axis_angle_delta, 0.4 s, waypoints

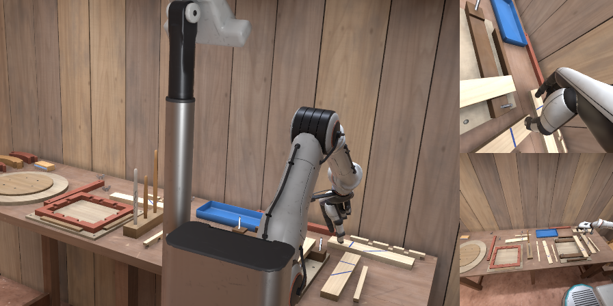R 764 -4 97, 13 -24 -96, 84 55 -2, 40, tips 21 24 177, 21 108 178, 9 62 105, -14 57 93, -30 56 84. Base. Camera -799 -269 790, 88 38 -27, 41 -91 6

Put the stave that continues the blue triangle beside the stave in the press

position: 6.1 -5.8 -0.7; rotation: -0.18 -0.06 -0.98 26.1; gripper: 4.0; thumb: -0.1 -0.1 0.0; index: 0.0 0.0 0.0; middle: 0.0 0.0 0.0; ring: 0.0 0.0 0.0; little: 0.0 0.0 -0.1
